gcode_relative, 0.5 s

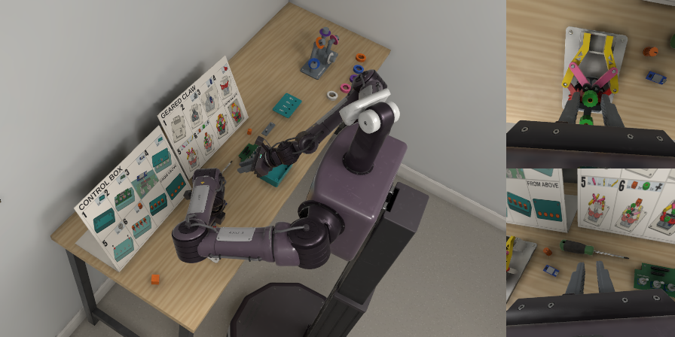R 434 -215 117, 69 17 -71, 23 -97 -1, 19. L 415 53 85, 0 -1 -100, -1 -100 1, 35. Base. Camera 35 915 1674, 18 -58 -79, -88 -45 13

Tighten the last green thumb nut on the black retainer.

T2 G91 G1 X-0.1 Y0.2 Z-0.5 A0.5 B0.1 C63.5 S34.6
